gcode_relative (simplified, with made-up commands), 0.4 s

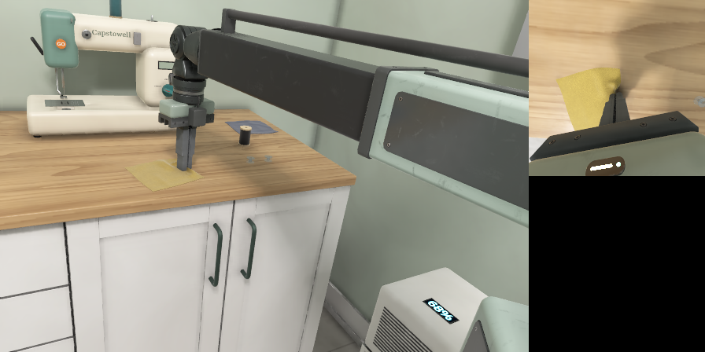R 571 713 798, -1 1 -100, 89 -45 -1, 2. Camera -174 344 1143, 89 22 -39, 29 -95 12

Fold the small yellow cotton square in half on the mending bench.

G91 G1 X-2.7 Y1.9 Z4.4 A-5.3 B-9.9 C0.4 S0.0
